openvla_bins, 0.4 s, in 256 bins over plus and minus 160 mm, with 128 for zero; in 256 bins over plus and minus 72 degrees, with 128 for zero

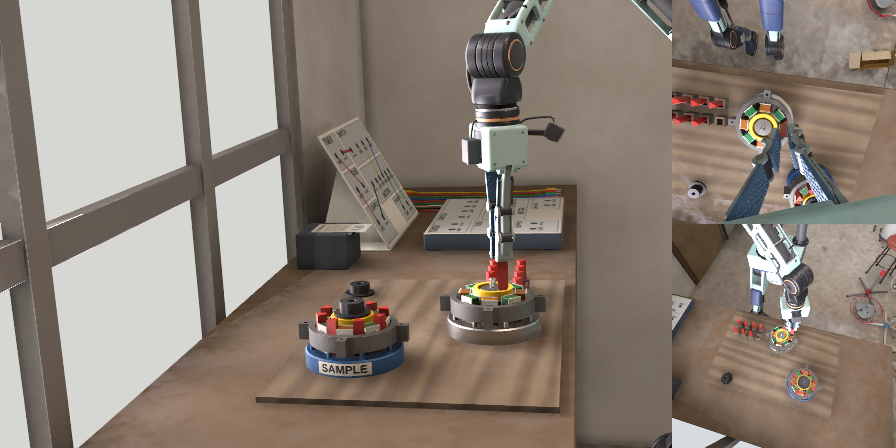R 246 33 1456, 6 98 20, 16 19 -97, 13. Base. Camera 495, -6 -98 -20

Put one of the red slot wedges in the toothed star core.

128 131 129 128 129 128 0 128 128 128
